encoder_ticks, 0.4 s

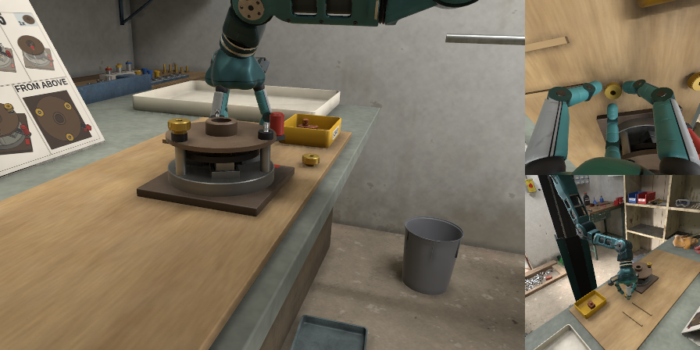R joints -23 18 73 -30 -63 -129, 512 129 38, -1 0 -100, -93 36 0, 38, tips 0 -27 153, 23 13 153, -24 14 152. Torso joints 842. Base. Camera 21 681 237, 58 -74 -34, -78 -62 2
1788,2248,2878,1707,1329,583,38,0,-27,153,23,13,153,-24,14,152,842,0,0,2048

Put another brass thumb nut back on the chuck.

1788,2250,2851,1699,1351,598,38,0,-27,153,23,13,153,-24,14,152,842,0,0,2048
